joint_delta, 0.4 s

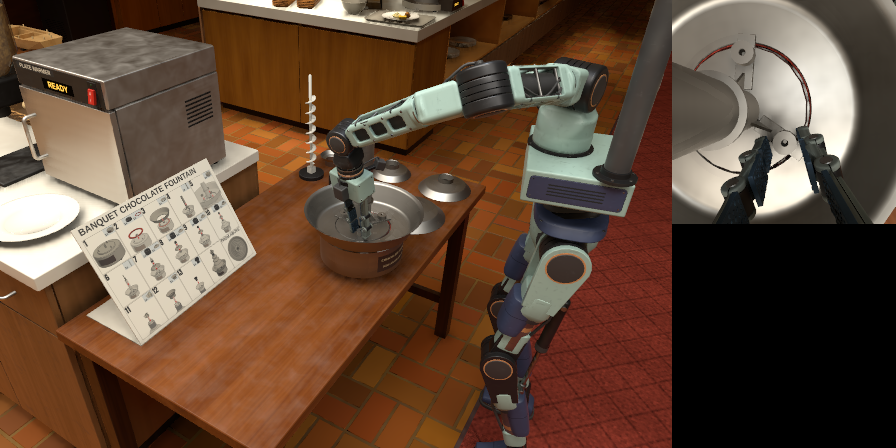R joints -65 77 -59 95 63 61 102, 472 166 141, -10 -20 -98, -89 46 0, 31. Torso joints 448. Base. Camera 151 1313 923, 27 -80 -54, -95 -33 1

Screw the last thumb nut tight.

R466462528560485396228500 T499
